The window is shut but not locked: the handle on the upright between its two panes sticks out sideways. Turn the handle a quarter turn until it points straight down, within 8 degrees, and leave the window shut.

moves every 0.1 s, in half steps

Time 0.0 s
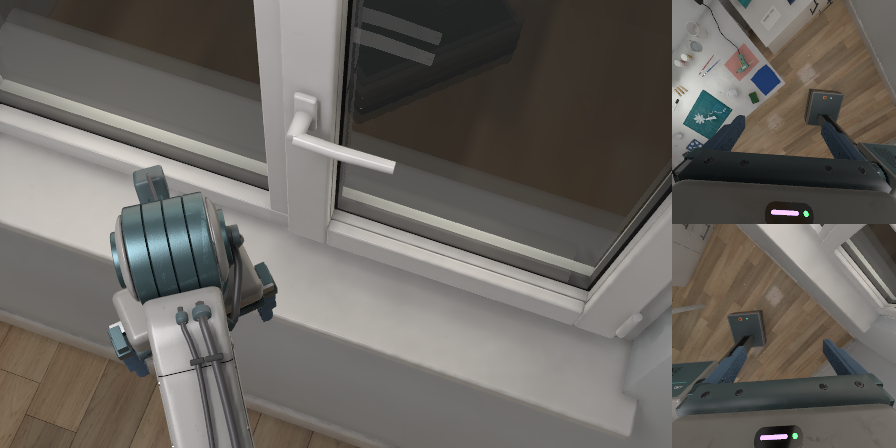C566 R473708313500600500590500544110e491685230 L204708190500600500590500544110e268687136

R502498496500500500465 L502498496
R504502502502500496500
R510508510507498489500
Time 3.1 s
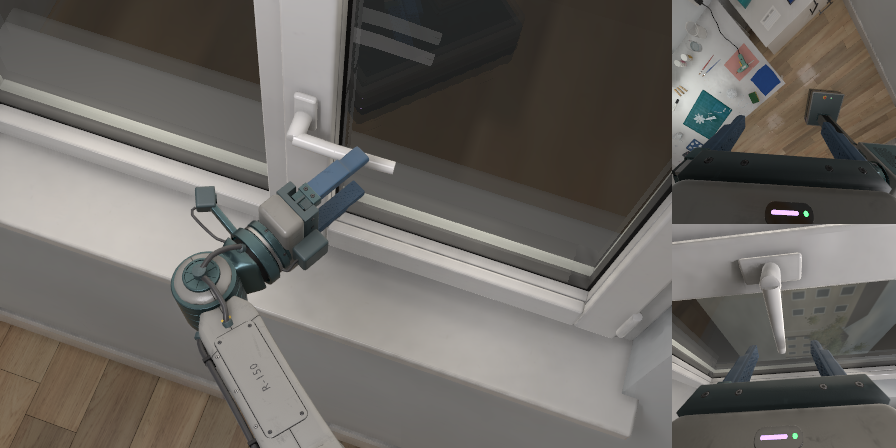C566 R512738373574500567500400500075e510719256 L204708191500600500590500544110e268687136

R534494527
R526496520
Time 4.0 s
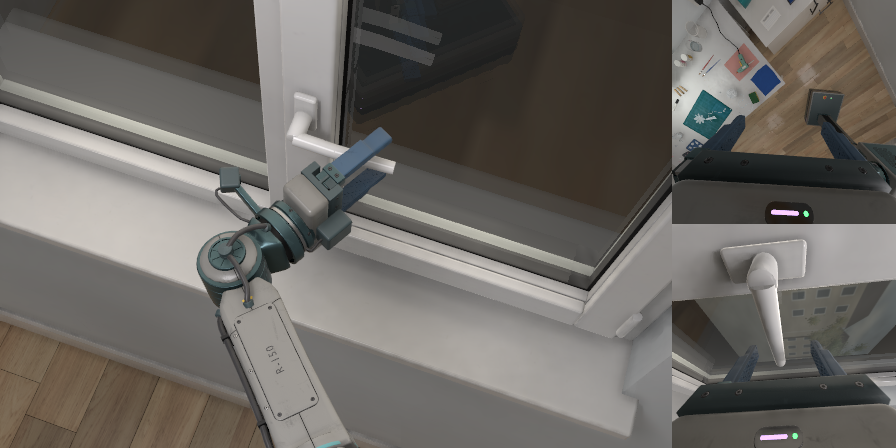C566 R517738378574500568500400500075e509719258 L204708190500600500590500544110e268687136

R500504500500500500460
R498508501500500500460
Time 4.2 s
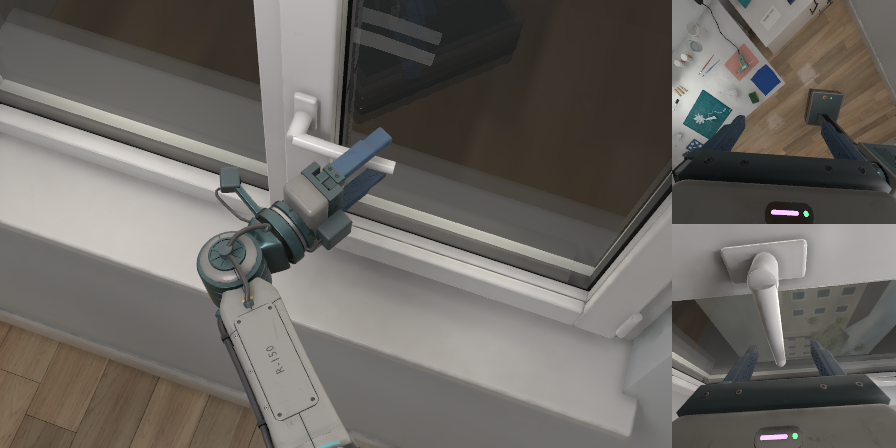C566 R517738378574500568500400500075e509719258 L204708190500600500590500544110e268687136

R498506501
R499502498500500500460
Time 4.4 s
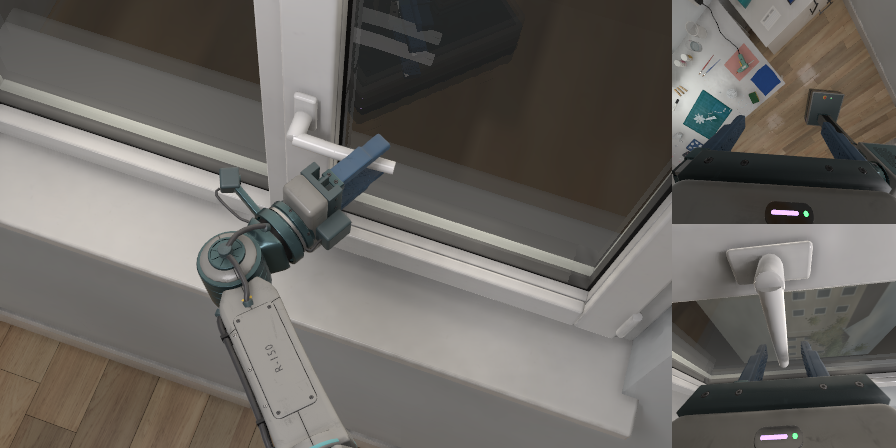C566 R517739378574500568500400500037e508719258 L204708190500600500590500544110e268687136

R499498498500500500463
R499500496501500502500
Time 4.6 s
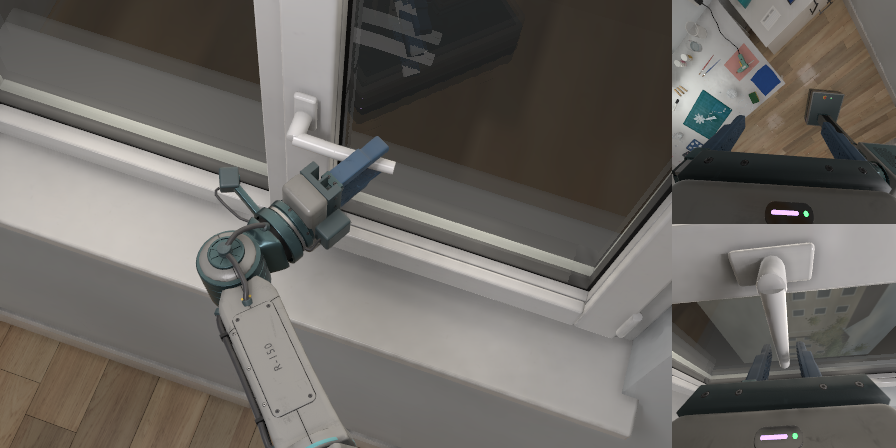C566 R517739379574500568500400500032e508719259 L204708191500600500590500544110e268687136

R499508496503500508500
R499518496507500515500
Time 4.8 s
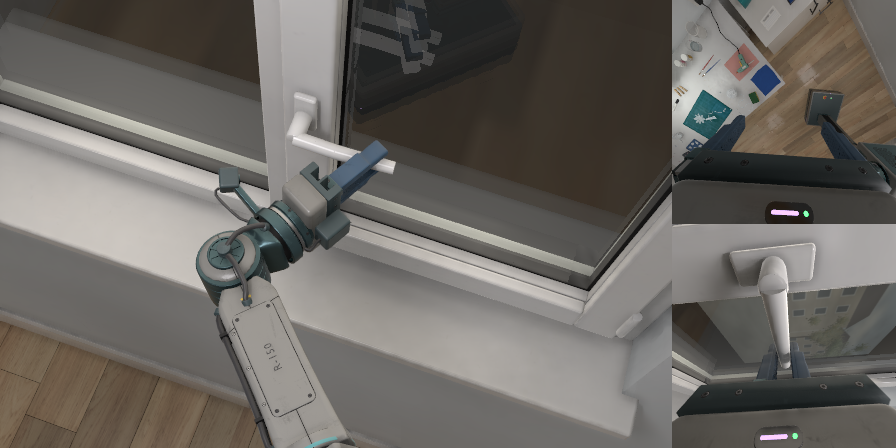C566 R517740379574500568501400500017e508719259 L204708191500600500590500544110e268687136

R496538498510500530500
R494558502513500540500
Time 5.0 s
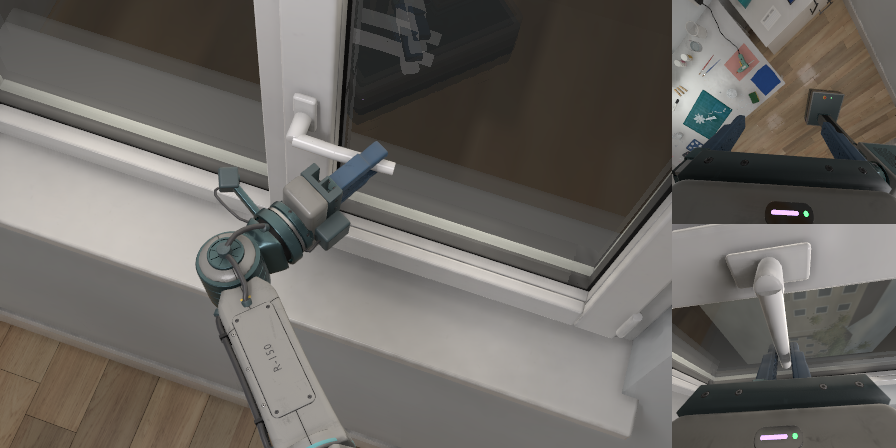C566 R516740378574501568505400497018e508719259 L204708190500600500590500544110e268687136

R490572510514500547500
R489576519512500551500
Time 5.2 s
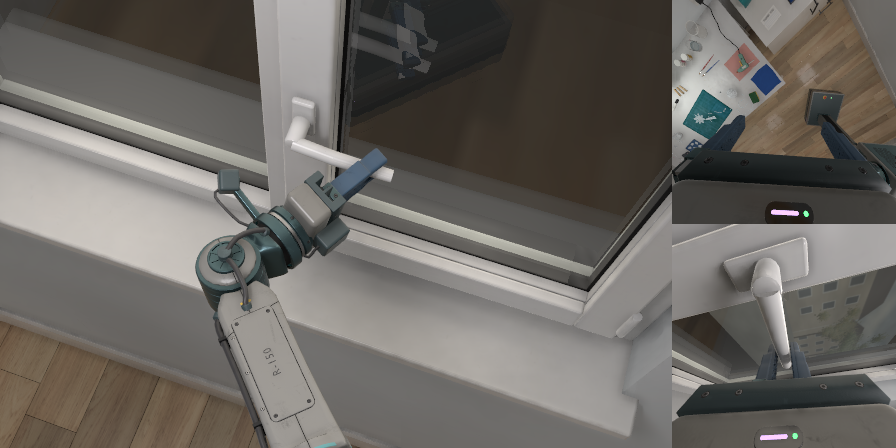C566 R516742377573505568513401493018e508719259 L204708189500600500590500544110e268687136

R485572527512498551500
R482568529512498551500
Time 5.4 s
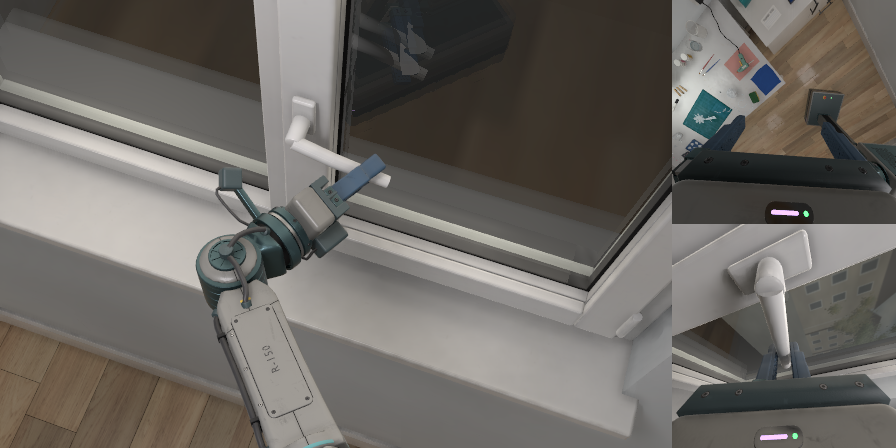C566 R516747378572512568529405487017e506718260 L204708188500600500590500544110e268687136

R478564530512496551500
R474560528512496551500
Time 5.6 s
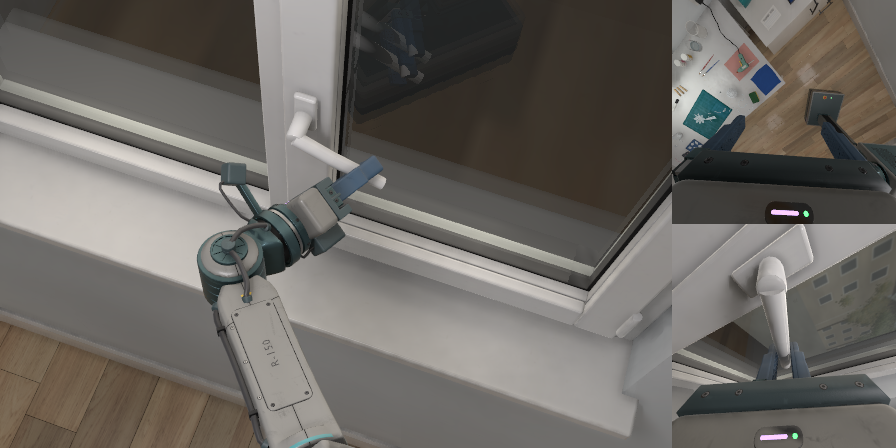C566 R515749379571517568538409483017e505717261 L204708189500600500590500544110e268687136

R469556529512494551500
R463554531512494551500
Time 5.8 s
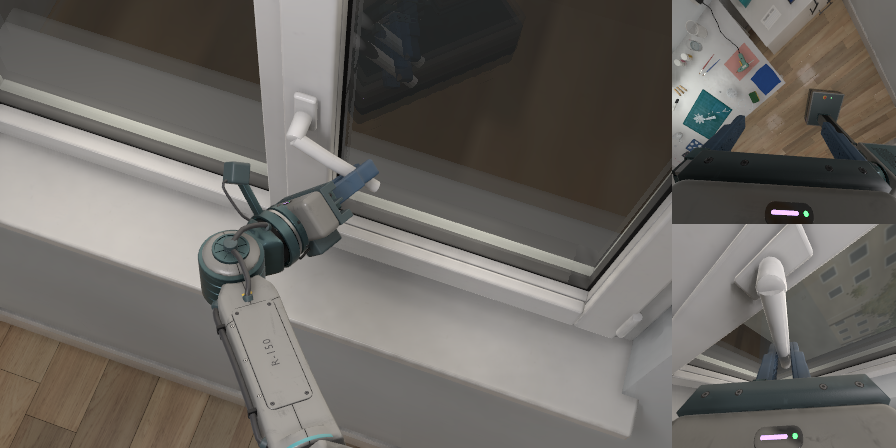C566 R513752380569523569549415480017e504717262 L204708188500600500590500544110e268687136

R459552532514494550500
R456548534514494550500
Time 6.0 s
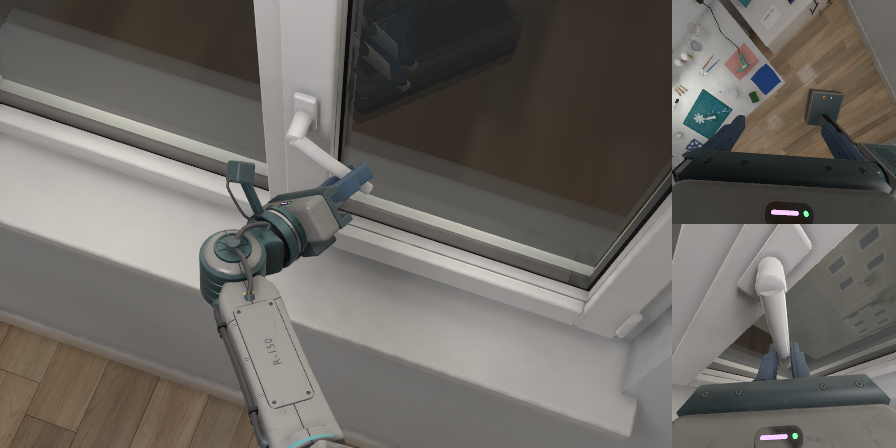C566 R512755380565529570559423476017e504716262 L205708188500600501590500544110e268687136

R451544535514494550500
R450540536514494550500
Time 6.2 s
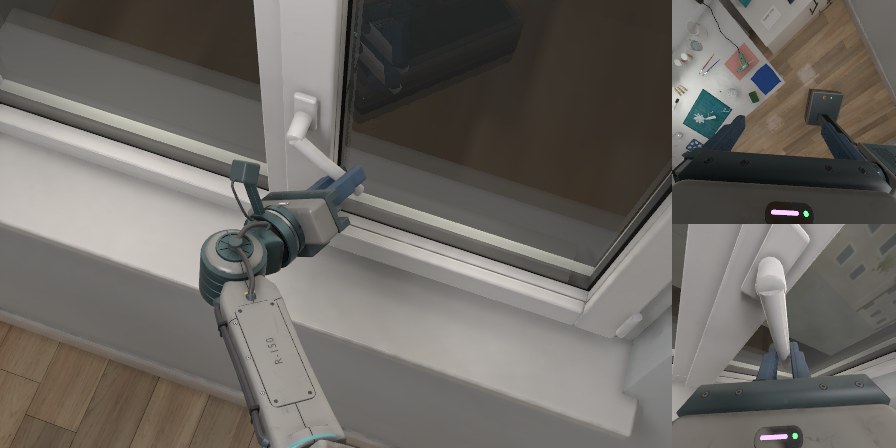C566 R509758381560535572571435472017e503716262 L205707188500600501590500544110e268687136

R445534537516494551500
R443530537516494551500
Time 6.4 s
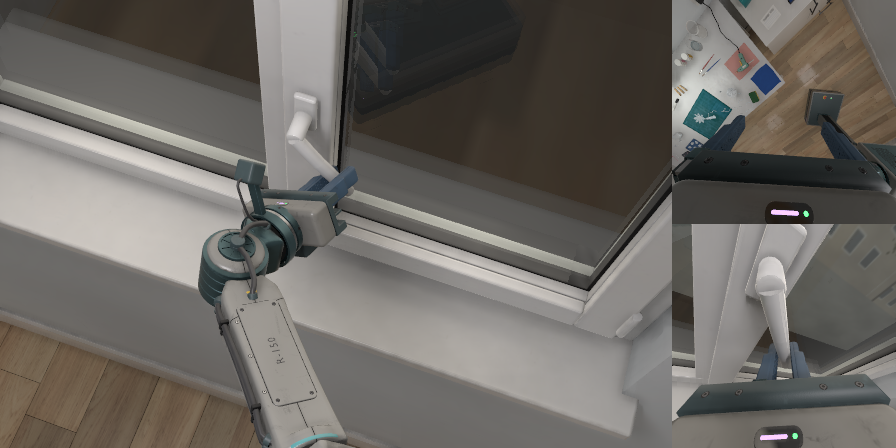C566 R507760382556538573577443470017e503716262 L206707188500600501590500544110e268687136

R441524538516494551500
R441520538517494548500
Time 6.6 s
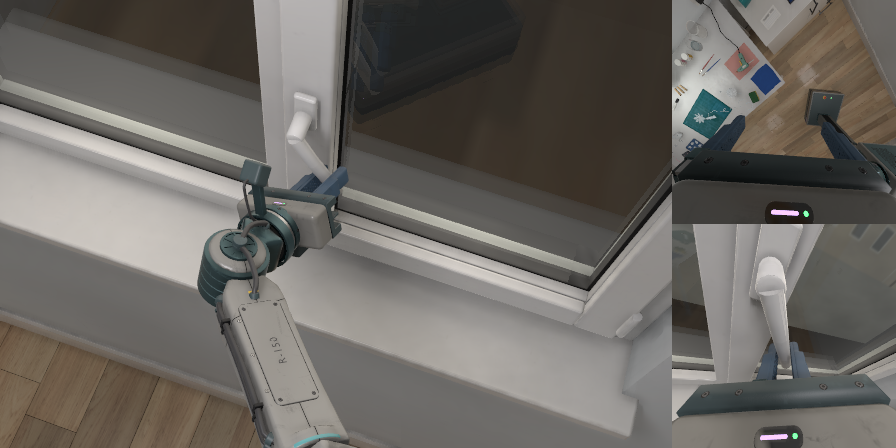C566 R503762383549543576585459468017e503716261 L206707188500600500590500544110e268687136

R443514534516494543500
R445510533516494541500
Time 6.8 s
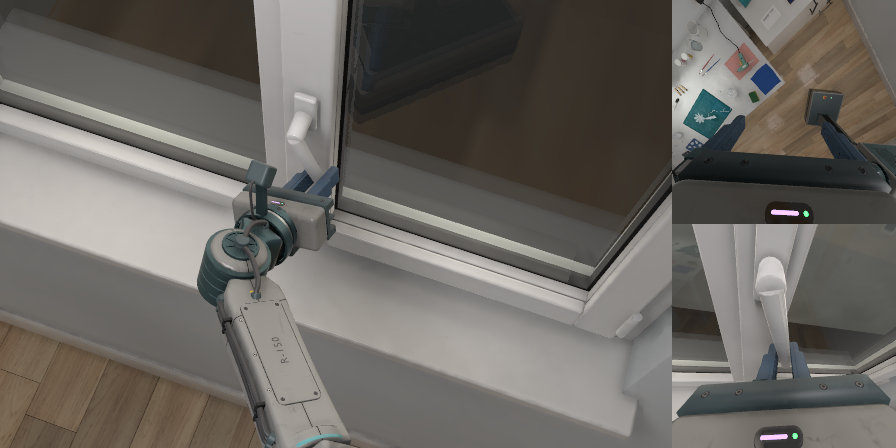C566 R500763384544545577590471466017e504716261 L206707188499600500590500544110e268687136

R447506533514494537500
R451502531513494533500
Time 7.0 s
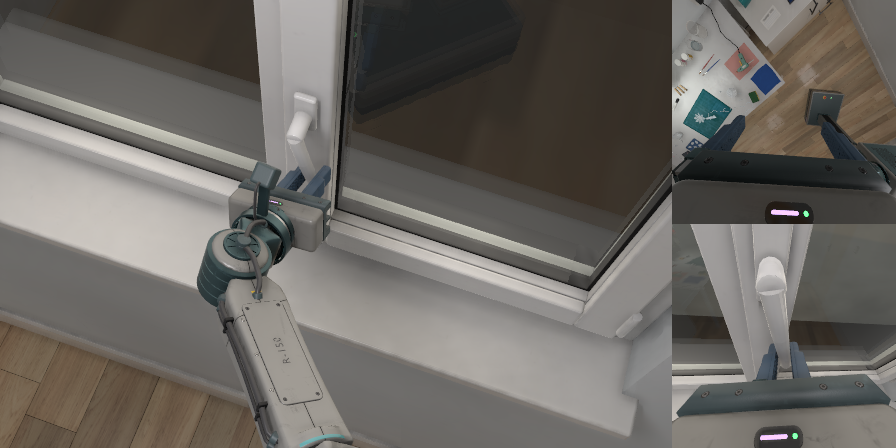C566 R498764385540547579591479465017e504716261 L206707188499600500590500544110e268687136

R454500528511494527500
R457498526510494523500
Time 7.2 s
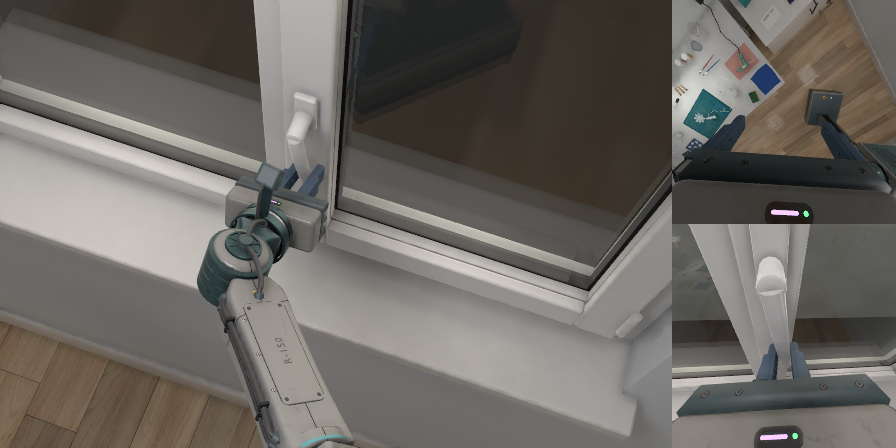C566 R496764386535548580593490465017e504716261 L206707189499600500590500544110e268687136

R461496525509494518500
R464494523508494514500
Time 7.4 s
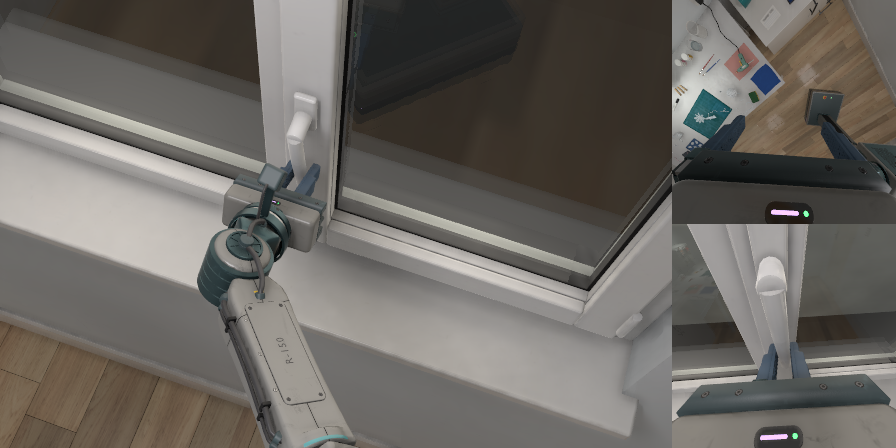C566 R495765386533548581594495465017e505716260 L206707189499600500590500544110e268687136

R469494522
hold
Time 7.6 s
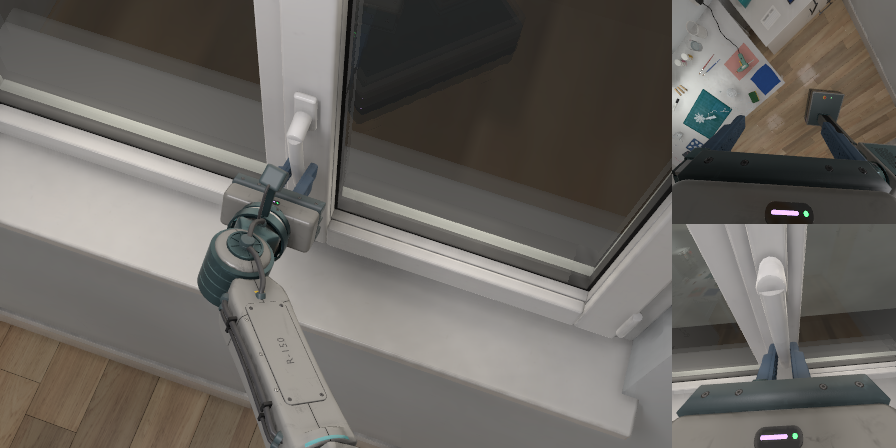C566 R494765386531548582594498465017e505716260 L206707189499600500590500544110e268687136

hold
R476494518504496502540
R488494507504496502540
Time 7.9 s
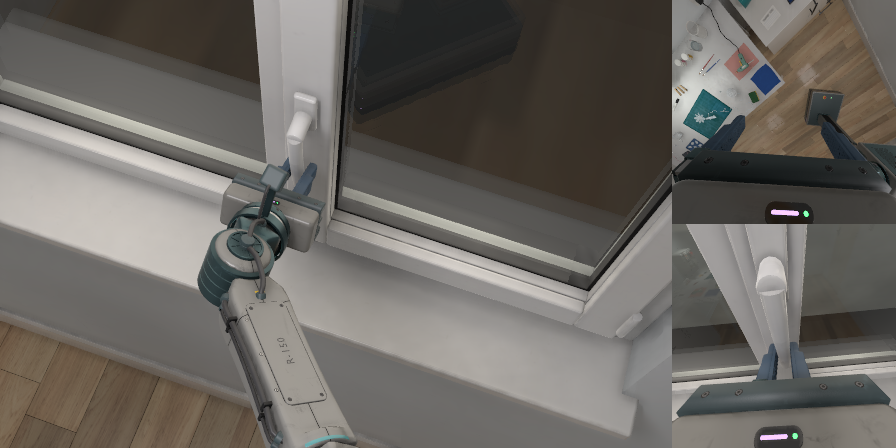C566 R494765386531548582594499465017e505716260 L206707189499600500590500544110e268687136

R498496497504496502540
R499496496504496502540
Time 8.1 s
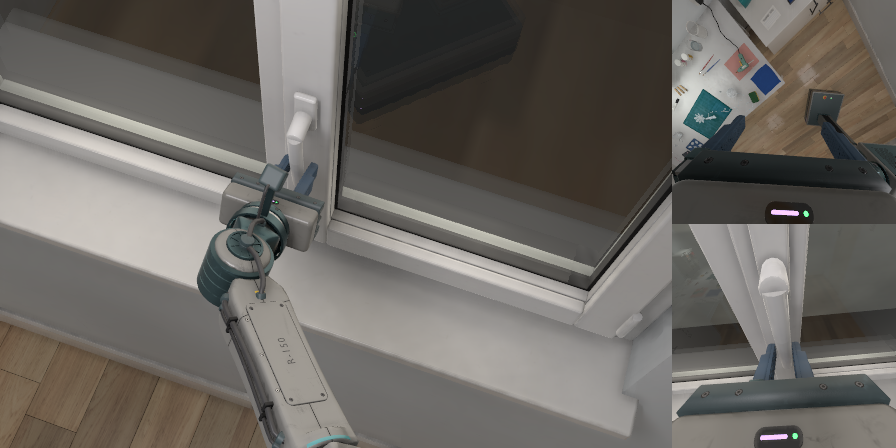C566 R493764387530548582594499466033e506717259 L205708190500600500590500545110e268687136

R503498490503496500537
R507488477501498502500
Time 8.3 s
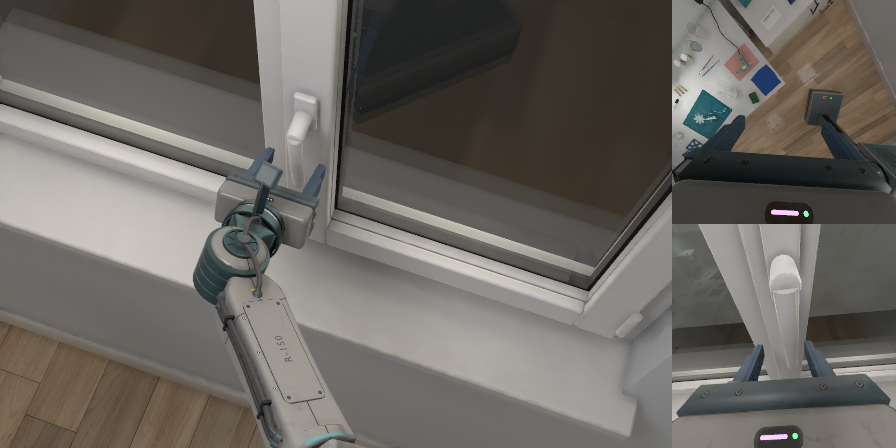C566 R492765388530548583594499467067e509719258 L203709191500600499590500545110e268687136

R509480463
R499474450501500502500 L511492489
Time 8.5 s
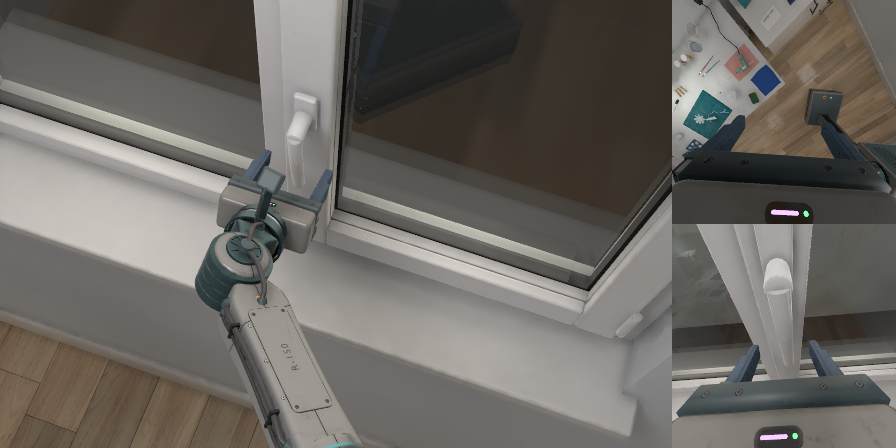C566 R493763385529548583594499467070e512721256 L204708191500600500590500544110e268687135

R486470443
R470460435
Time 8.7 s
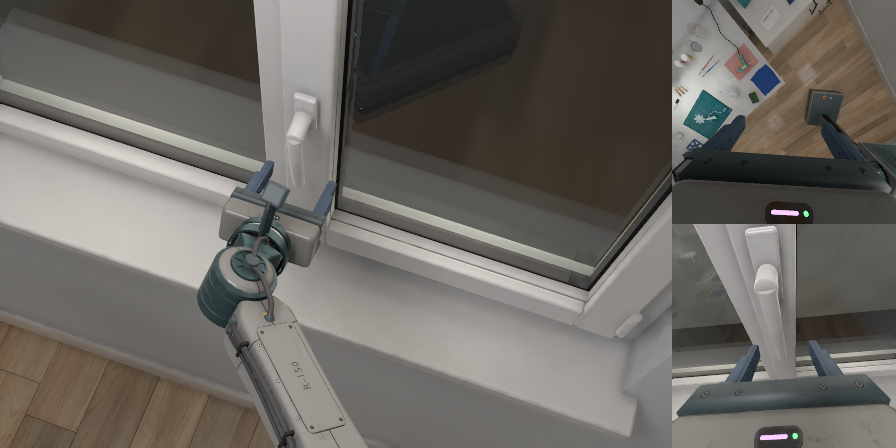C566 R493761380529547583594500467070e515723253 L205708190500600500590500544110e268687135

R459452428
R456446418 L493502498
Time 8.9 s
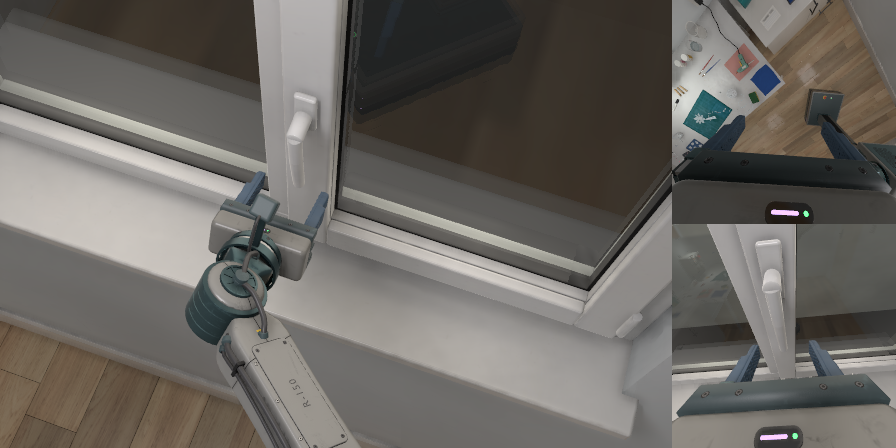C566 R490758374529547583595500467070e518725250 L205708191500600500590500544110e268687136

R464446411
R473452420
